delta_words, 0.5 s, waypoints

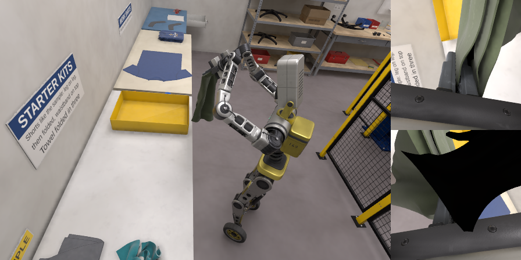R 194 635 1258, -73 67 13, -59 -71 38, 6. L 126 633 1155, -63 70 34, 58 72 -38, 4. Base. Camera 2010, 7 68 73, 99 -11 0

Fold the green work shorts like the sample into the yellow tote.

R up 1 tipaway 0 close 2 L right 0 tipaway 0 open 1 B516498332
